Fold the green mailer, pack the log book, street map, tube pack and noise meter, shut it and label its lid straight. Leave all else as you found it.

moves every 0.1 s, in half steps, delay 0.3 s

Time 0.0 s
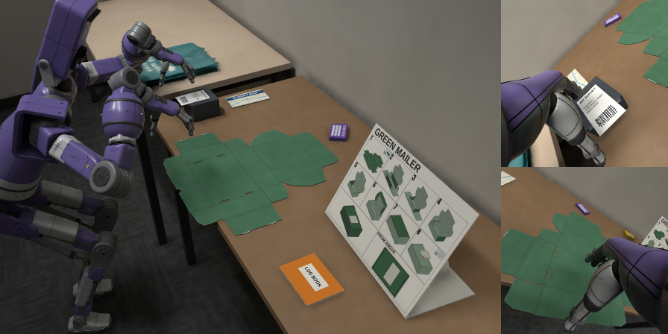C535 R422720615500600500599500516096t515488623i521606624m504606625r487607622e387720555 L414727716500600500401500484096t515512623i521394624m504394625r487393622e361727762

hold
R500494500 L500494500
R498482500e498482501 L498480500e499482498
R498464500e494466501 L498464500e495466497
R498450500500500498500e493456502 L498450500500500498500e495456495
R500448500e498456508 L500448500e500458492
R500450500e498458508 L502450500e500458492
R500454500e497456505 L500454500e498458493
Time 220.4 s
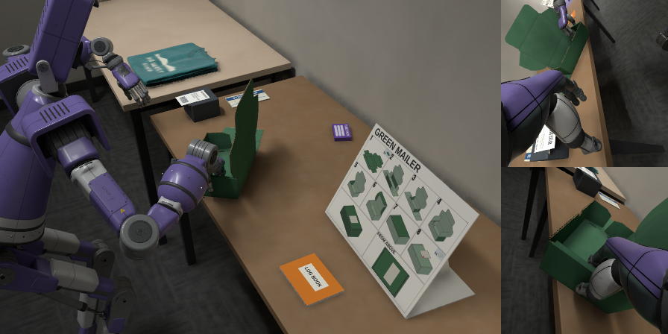C535 R451753584499600501517500599003t516539624i521557625m504557624r487556621e415725499 L377734697519597516434500575071t515497624i521410626m504410625r488409622e282689699

R501500480 B500498513
R500500482500504500500 B500499511
R500500484500504500500 B500499510
R499500487500504500500 B500499509
R501502488 B499499508
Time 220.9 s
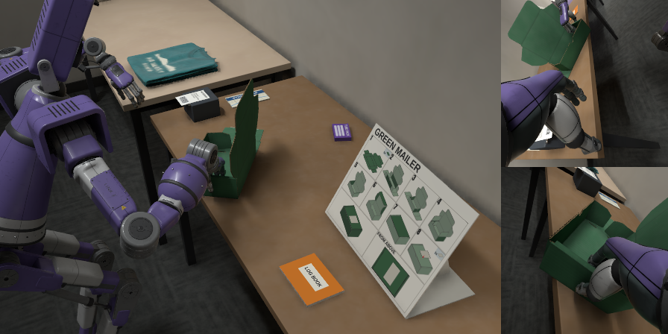C535 R451753585499600500516500599003t516539624i521557625m504557624r487556621e415722498 L371734699518597517430500572071t515497624i521410626m504410625r488409622e277689696

R500500490498502500500 B499500507
R500500492498502500500 B500500506
R499500494500502500500 B500500505
R501502494
B500499502
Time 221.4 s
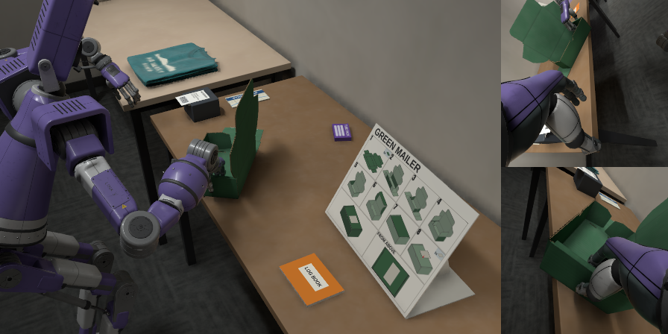C535 R451753584499600500516500599003t516539624i521557625m504557624r487556621e416721497 L368734699517597518428500569071t515497624i521410626m504410625r488409622e273689694

hold
Rt501535481i498478490
hold
hold
hold
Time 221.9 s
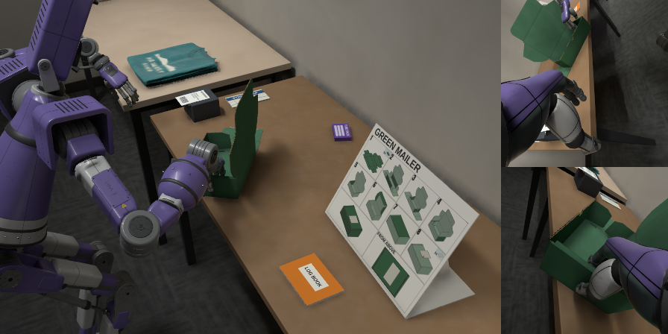C535 R451753585499600500516500599003t516539624i521557625m504557624r487556621e416721497 L366734700517597518427500569071t515497624i521410626m504410625r488409622e272689693

R500500500
Le502528499
Le507556498
Le512570495
Le518576492
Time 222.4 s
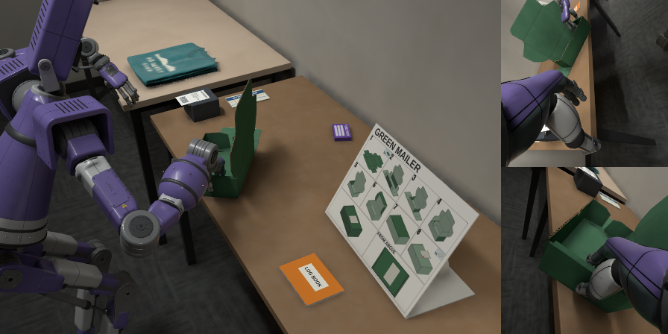C535 R451753585499600500516500599003t516539624i524557625m504557624r487557621e416721497 L366734700517597518427500569071t515497624i521410626m504410625r488409622e272689693

Ri495477489 Le523576491
Le529576491
R502500500500498500500 L499500498496498501500t500504500i500496500m500496500r500496500e530570489
R507500498500494500500 L497502495484492500500t500509500i500491500m500490500r500491500e517546488
R511500497500490500500 L493504494471486499500t500514499i500487499m500485500r500487500e503528486
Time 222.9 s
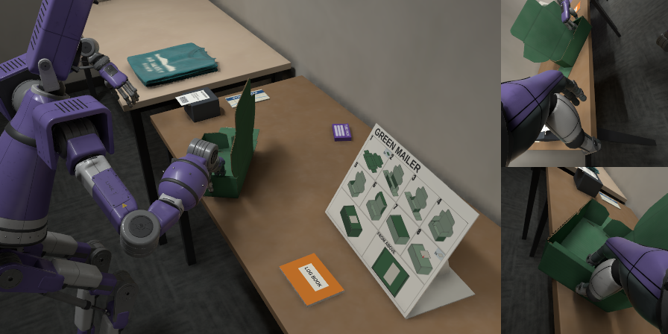C535 R451753585499600500516500599003t516539624i524557625m504557624r487557621e416721497 L366734700517597518427500569071t515497624i521410626m504410625r488409622e275706691

R513498497500488500500 L491506494465484500500t500512498i500489498m501488500r500491500
R513498497500486500500 L492508492463482499500i500494499r500493499
R515500498500484500500 L492510492465482500500t500502499
R517502498500482500500 L492510492465484500500m500499500
R518500500500480500500 L492512492465484500500r500499500
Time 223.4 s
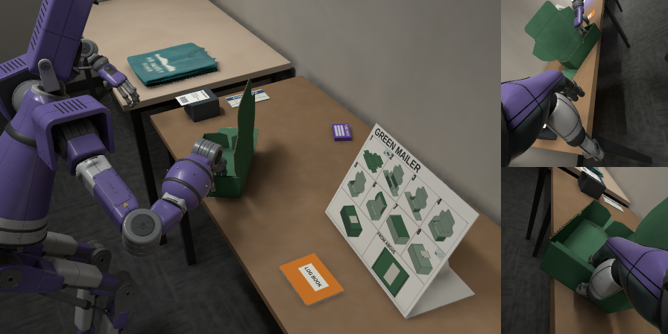C535 R453753584498600500510500600003t515539624i521557625m504557624r487557621e417720498 L365734698517599501422513561096t515510624i521396625m504396625r488397622e279718688

R520500501500478500500 L494514490463482499500
R520500503500478500500 L494514490463482499500
R519498505500478500500 L496514491465484500500
R519498507500476498500 L496516491466484498500
R520498509500476498500 L496516491464482497500
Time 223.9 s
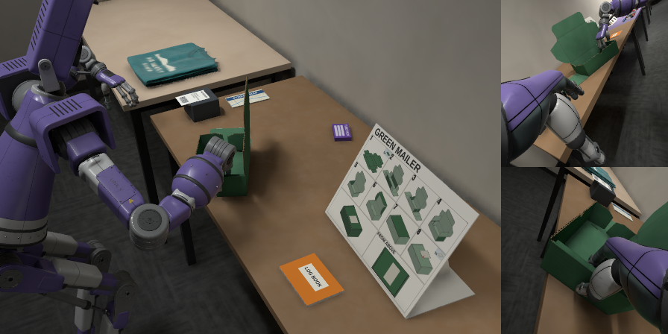C535 R458753584498600500493500600003t515539624i521558625m504557624r487556621e422719501 L363737695520594472414530540096t515512623i521394624m504394625r488393621e277724683

R520500511498476500500 L496518491463482499500
R519498515498476500500 L496520491465484500500
R518500519500474500500 L496520491465484500500
R518500521500474500500 L496522491463482499500
R517502523500474500500 L497522489463482499500
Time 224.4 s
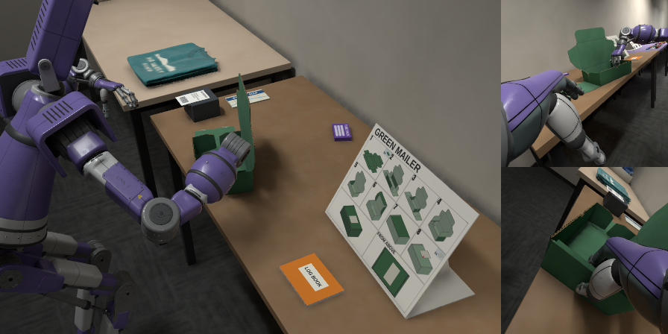C535 R463753586498600500472500596003t515539624i521558625m504557624r487556621e428721509 L362740691527580447410541515096t515512623i521394624m504394625r488393621e275731676

R516500527500476498500 L497522489466484498500
R515500531500474498500 L499524489466484498500
R513500532498474500500 L499524489463482499500
R510502535498476500500 L499526487463482499500
R508502533500480500500 L499524487469486499500
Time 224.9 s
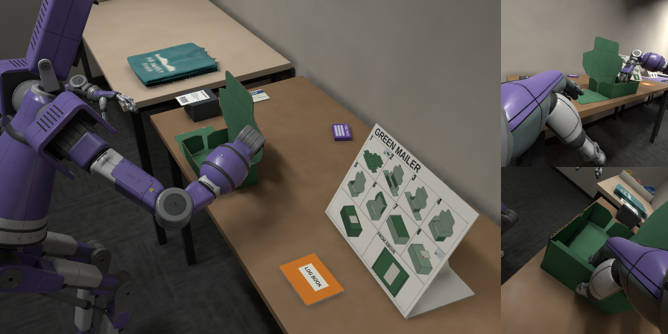C535 R468753591498600500451499587003t515539624i521558625m504557624r487556621e434722522 L362745688538559429410542487096t515512623i521394624m504394625r488393621e274738667

R505500522500488500500 L500516492482492500500
hold
hold
hold
hold
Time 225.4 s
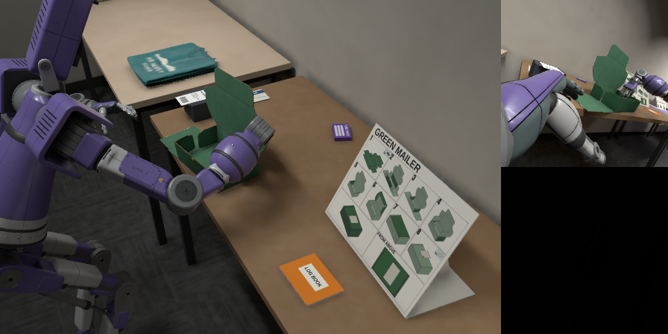C535 R470753599498600499436500576003t515539624i521558625m504557624r487556621e439722535 L362750685548538421414536465096t515512623i521394624m504394625r488393621e273743658

R500502498
hold
hold
R500502498t501534482i499476488r500499500
hold
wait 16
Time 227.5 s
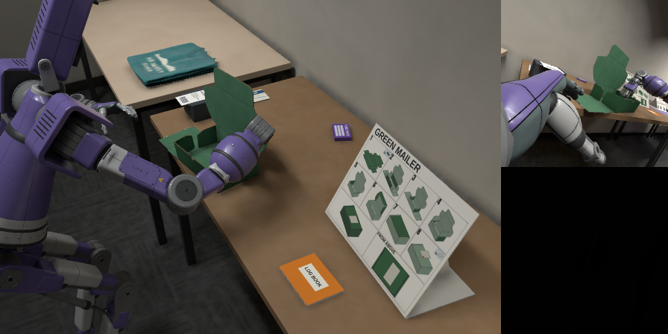C535 R470753599499600499435500576003t514539624i519558625m504557624r487556621e439722535 L362750685548538421414536464096t515512623i521394624m504394625r488393621e273743658

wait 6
R502500515500492500500 L501514494486492499500
R504500532500482500500 L503526488471486499500
R504500544500478500500 L503534486463484499500
R501500546500478498500 L503536486463482499500
R500500543500480498500e513482548 L504536484465482500500
R500500541500480500500e514476543 L503538480465482500500
R501500539500482500500 L505540481463484499500
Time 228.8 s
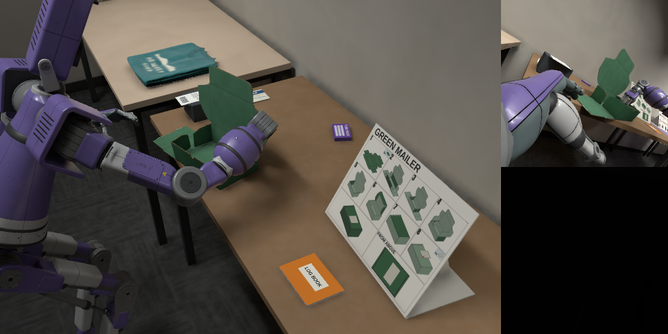C535 R471753604498600499428500569003t514539624i519558625m504557624r487556621e441721542 L363754683555524420417529452096t515512623i521394624m504394625r488393621e273746652

R499498539500484500500t501534482m501491496 L508540483464484497500
R497498536500486498500 L508540483466482498500
R497500530500488498500 L507540481467482500500
R498500518 L503524486479490501500
R501500506500498500500 L501508496492498500500
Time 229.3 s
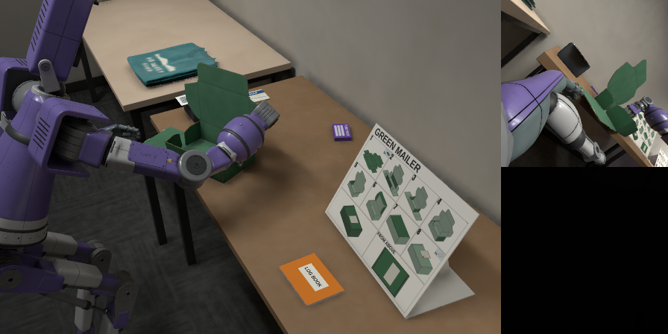C535 R471753616499600499416500555003t514539624i519558625m505557624r487556621e444716555 L365764678568495427428509432096t515512623i521394624m504394625r488393621e275751639

hold
hold
hold
hold
hold
hold
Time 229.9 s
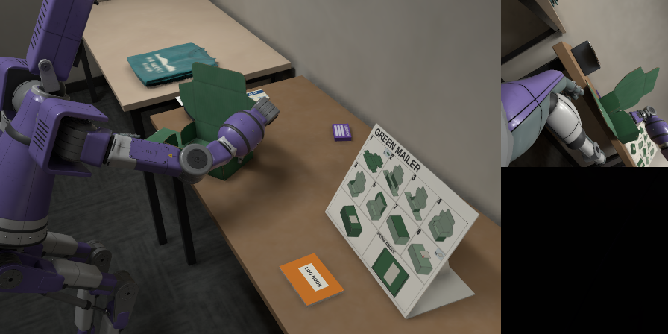C535 R471753619499600499414500551003t514539624i519557625m505557624r487557621e444715560 L366768676572486433432500427096t515512623i521394624m504394625r488393621e276753633

hold
hold
Ri500475488m500492496
hold
hold
hold
Ri497477489r500497499
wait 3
